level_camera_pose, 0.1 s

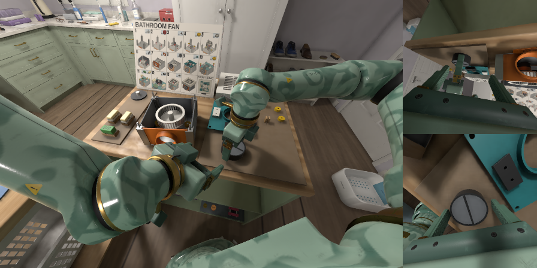R 109 370 255, 0 100 -1, 63 0 78, 94. L 3 299 172, 47 64 61, -78 -2 63, 92. Base. Head -17 50. Camera 1264, 0 77 64, 100 0 0
R527593314500600499563500578094 L501575293547564561422498563092 B500500500 E500500

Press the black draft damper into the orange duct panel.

R527593314500600499563500578091
